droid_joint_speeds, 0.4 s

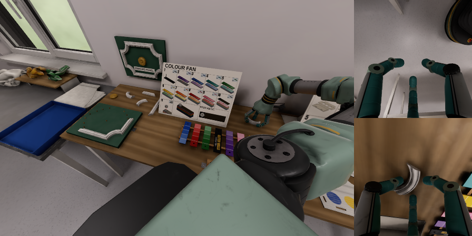R joints 65 113 -93 93 -102 75 30, 156 -689 22, 0 0 -100, -29 96 0, 48, tips 0 -32 146, 28 16 146, -28 16 146. L joints 90 61 -93 75 -122 104 -141, 524 481 72, 0 0 -100, -54 -84 0, 45, tips 0 30 147, 26 -15 146, -26 -15 146. Torso joints 306. Base. Head -39 47. Camera 85 -51 541, 53 -43 -73, -63 -78 0

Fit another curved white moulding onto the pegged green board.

[0.00, -0.01, -0.02, 0.00, 0.01, -0.03, 0.01, 0.67, 0.000, -0.001, 0.002, 0.004, 0.002, 0.004, -0.007, 0.002, 0.001, 0.00, 0.00, 0.00, 0.00, 0.00, 0.00, 0.00, 0.68, 0.000, 0.000, 0.000, 0.000, 0.000, 0.000, 0.000, 0.000, 0.000, 0.000, 0.000, 0.000, 0.000, 0.00, 0.00]
